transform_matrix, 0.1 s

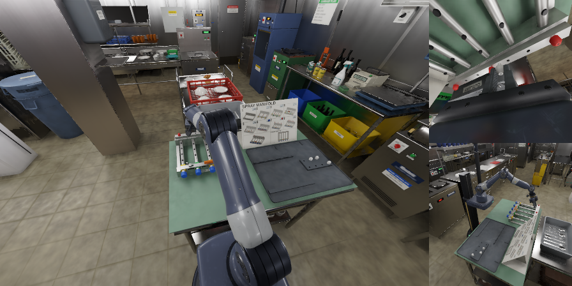R 755 84 140, 45 -12 -89, 25 97 0, 17. Base. Camera 22 136 721, 70 -16 -69, -22 -98 0
matrix: -0.857 0.255 0.448 0.755 0.225 0.967 -0.120 0.084 -0.464 -0.002 -0.886 0.140; gripper: 0.017
base: 0.000 0.000 0.000

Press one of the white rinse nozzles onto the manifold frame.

matrix: -0.872 0.152 0.465 0.777 0.133 0.988 -0.075 0.130 -0.471 -0.004 -0.882 0.143; gripper: 0.000
